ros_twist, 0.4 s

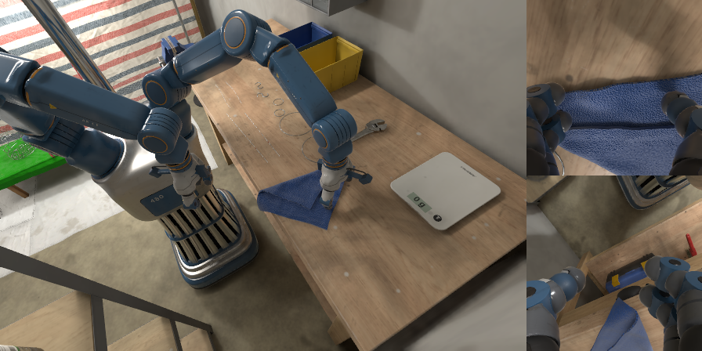R 381 120 105, 0 0 -100, -84 54 0, 50, tips 0 -37 116, 16 35 118, -15 35 117. L 539 454 36, 7 7 -99, 49 -87 -3, 83, tips 0 53 116, 15 -52 118, -15 -52 117. Camera 825 170 642, -58 18 -80, 47 87 -14

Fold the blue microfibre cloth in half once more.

right_twist: {linear: {x: 0.001, y: 0.001, z: -0.001}, angular: {x: 0.00, y: 0.00, z: 0.00}}
right_gripper: {position: 0.050}
right_thumb: {thumb_x: 0.000, thumb_y: 0.000, thumb_z: 0.000}
right_index: {index_x: 0.000, index_y: 0.000, index_z: 0.000}
right_middle: {middle_x: 0.000, middle_y: 0.000, middle_z: 0.000}
left_twist: {linear: {x: 0.000, y: 0.000, z: -0.015}, angular: {x: 0.00, y: 0.00, z: 0.00}}
left_gripper: {position: 0.083}
left_thumb: {thumb_x: 0.000, thumb_y: 0.000, thumb_z: 0.000}
left_index: {index_x: 0.000, index_y: 0.000, index_z: 0.000}
left_middle: {middle_x: 0.000, middle_y: 0.000, middle_z: 0.000}
